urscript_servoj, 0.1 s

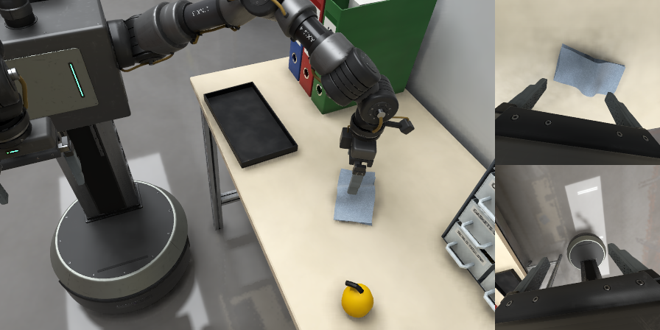R joints 149 -11 -136 78 -38 68 -172, 505 14 250, 0 0 -100, 0 -100 0, 110. L joints -45 139 3 67 -50 50 -12, 523 631 72, -1 -1 -100, 87 -50 0, 110. Torso joints 590. Camera 1011 196 769, -62 22 -75, 34 94 0
servoj([2.6068, -0.2007, -2.3650, 1.3647, -0.6646, 1.1794, -2.9998]) # right
rq_move(0) # right
servoj([-0.7921, 2.4281, 0.0554, 1.1671, -0.8775, 0.8666, -0.2028]) # left
rq_move(0) # left
set_torso([0.590])

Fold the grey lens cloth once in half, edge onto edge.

servoj([2.6030, -0.2039, -2.3684, 1.3588, -0.6637, 1.1817, -3.0015]) # right
servoj([-0.9035, 2.4672, 0.0187, 0.9918, -0.8155, 0.9787, -0.2750]) # left
rq_move(70) # left
